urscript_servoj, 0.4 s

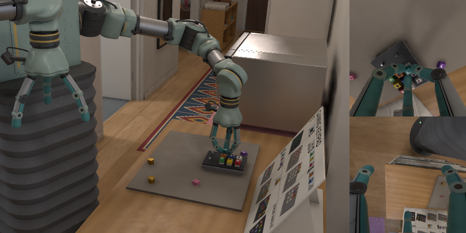R joints 109 39 -89 130 -106 110 146, 353 -144 320, 0 0 -100, 0 100 0, 142, tips 0 -82 147, 71 41 147, -71 41 147. L joints 63 66 -81 95 -129 90 114, 450 431 59, 0 0 -100, -36 93 0, 15, tips 0 15 147, 13 -7 147, -14 -8 146. Torso joints 503. Base. Camera 1136 -648 690, -59 71 -38, 76 65 4
servoj([1.8949, 0.6807, -1.5464, 2.2721, -1.8575, 1.9281, 2.5429]) # right
rq_move(0) # right
set_thumb([0.000, -0.082, 0.147]) # right
set_index([0.071, 0.041, 0.147]) # right
set_middle([-0.071, 0.041, 0.147]) # right
servoj([1.1032, 1.1524, -1.4116, 1.6610, -2.2476, 1.5668, 1.9955]) # left
rq_move(228) # left
set_thumb([0.000, 0.015, 0.147]) # left
set_index([0.013, -0.007, 0.147]) # left
set_middle([-0.014, -0.008, 0.146]) # left
set_torso([0.503])
set_base([0.000, 0.000, 0.0000])

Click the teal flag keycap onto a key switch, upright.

servoj([1.0907, 1.1495, -1.4108, 1.6541, -2.2481, 1.5532, 1.9989]) # left
rq_move(255) # left
set_thumb([0.000, 0.013, 0.146]) # left
set_index([0.009, -0.005, 0.145]) # left
set_middle([-0.010, -0.006, 0.144]) # left
set_base([0.000, 0.000, 0.0002])
